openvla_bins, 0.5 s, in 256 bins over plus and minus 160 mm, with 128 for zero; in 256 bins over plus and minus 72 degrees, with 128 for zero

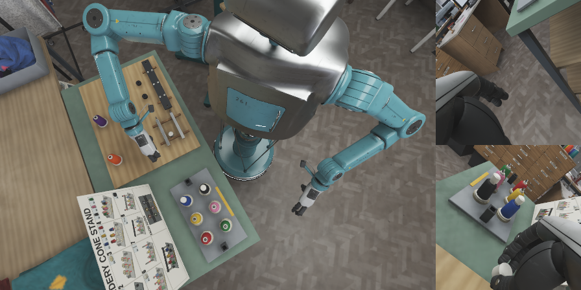R -258 28 850, 3 30 95, 42 86 -29, 14, tips 16 32 124, 21 62 125, 4 61 126. L 357 236 903, 3 31 95, 41 -87 27, 96, tips 15 12 123, 21 -106 124, 4 -106 125. Base. Camera 928, -3 -31 -95

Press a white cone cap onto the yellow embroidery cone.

175 197 92 128 128 128 1 129 130 127 128 126 127 128 127 127 128 128 128 128 128 128 255 128 128 128 128 128 128 128 128 128 128 128 128
